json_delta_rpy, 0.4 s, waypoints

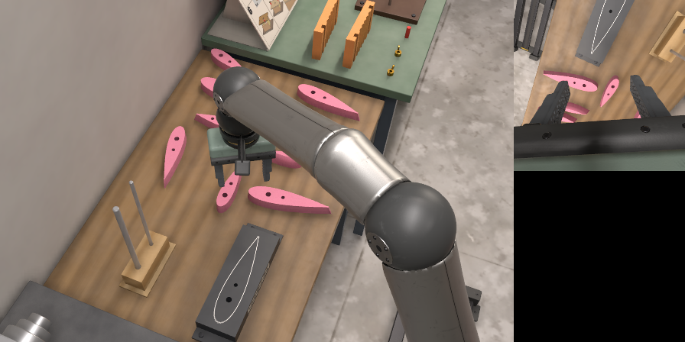R 500 -271 1086, 0 0 -100, 86 51 0, 72. Base. Camera 221 300 1985, 24 -53 -81, -92 -38 -2

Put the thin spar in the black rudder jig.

{"arm": {"position": {"x": 74.9, "y": 27.9, "z": -6.6}, "rotation": {"roll": 0.1, "pitch": -0.3, "yaw": -13.4}, "grip": 0.58}}
